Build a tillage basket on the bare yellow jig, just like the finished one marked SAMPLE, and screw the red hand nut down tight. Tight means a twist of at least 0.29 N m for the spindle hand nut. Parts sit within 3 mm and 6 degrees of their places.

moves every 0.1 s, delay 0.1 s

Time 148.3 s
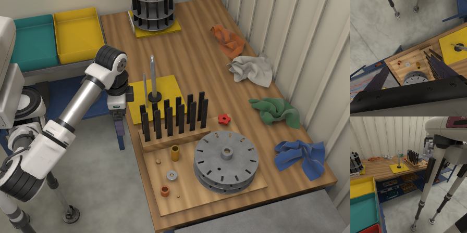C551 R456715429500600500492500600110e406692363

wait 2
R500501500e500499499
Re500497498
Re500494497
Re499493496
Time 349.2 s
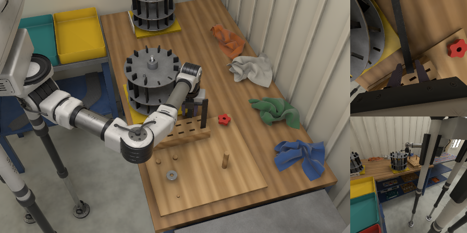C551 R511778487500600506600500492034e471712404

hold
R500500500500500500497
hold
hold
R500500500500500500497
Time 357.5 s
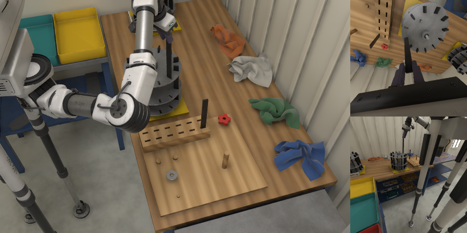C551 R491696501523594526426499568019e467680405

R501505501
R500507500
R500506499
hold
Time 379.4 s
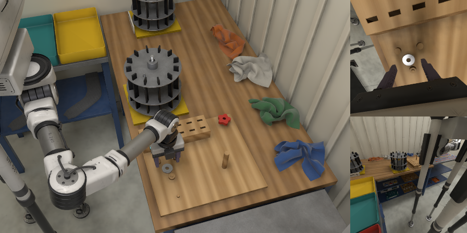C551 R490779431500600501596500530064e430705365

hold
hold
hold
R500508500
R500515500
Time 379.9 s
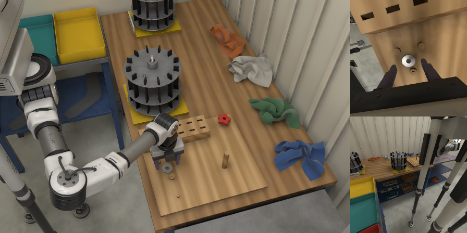C551 R490782430500600500595500530064e430706365

R500518500
R500515500
R500509500
hold
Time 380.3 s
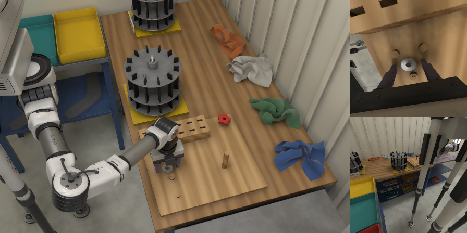C551 R490788430500600500595500530064e431709365

hold
R500502500
R500503500500500500460
R500503500500500500460
R500503500500500500460
hold
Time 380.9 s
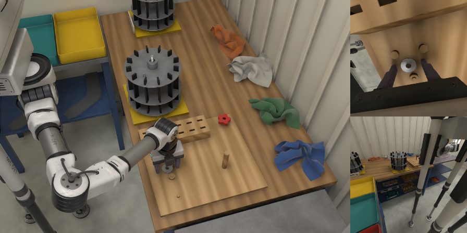C551 R490789430500600501595500530056e431710365

R499503499500500500460
R500503499500500500490
R500503499500500500490
R500503499500500500490
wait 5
R500494499
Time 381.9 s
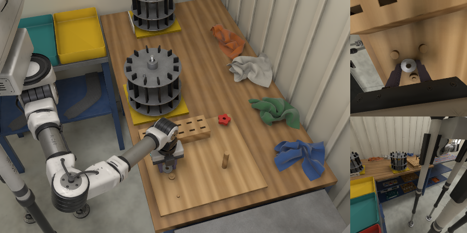C551 R490789430500600501595499530039e430710365

R500483500e498495499
R500469502
R499459505
R498452511
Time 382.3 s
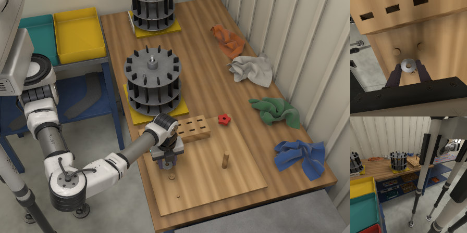C551 R490780431500600501595499530039e430708365

R497450518
R496451527
R495455533
R494459539
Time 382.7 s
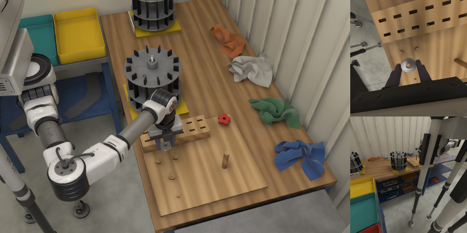C551 R488760439501600500595499530039e433697367

R492463543
R492467546
R492471548
R492474549
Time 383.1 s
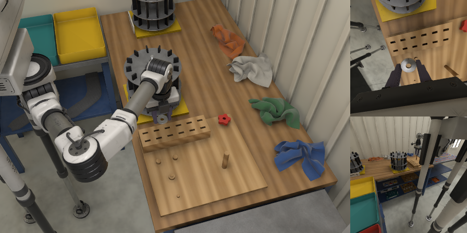C551 R486747454500600500595500530039e443688374

R491476551
R491478552
R491479553
R491481553
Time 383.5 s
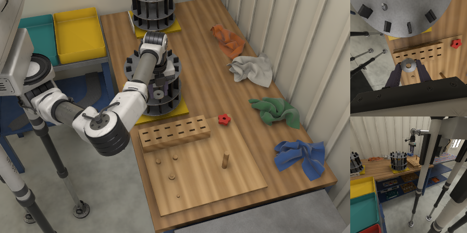C551 R482736477500600500595500530039e456680388

R490482553
R490483553
R490484553e521491549
R491487552e523505550
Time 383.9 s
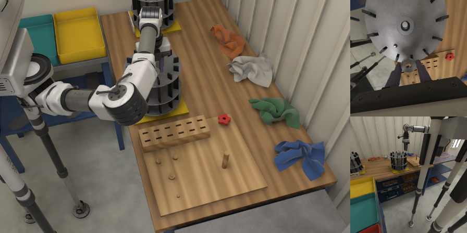C551 R478729499500600500595500530039e466674407

R492491549e521510549
R494500539
R495506526
R497506512
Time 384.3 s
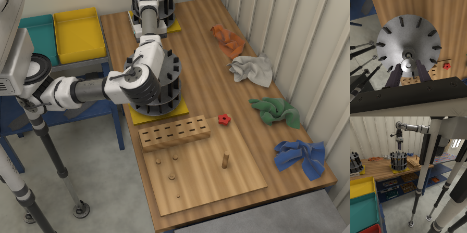C551 R475726516500600500595500530039e474675426

hold
hold
hold
R502502500
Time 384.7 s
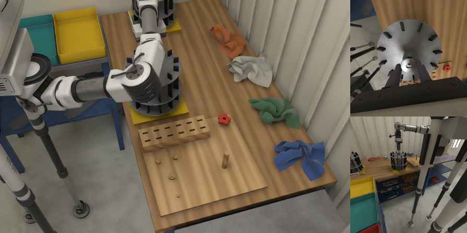C551 R474727519500600500595500530039e475676429

R503505500
R502509500
R500510500
R500512500
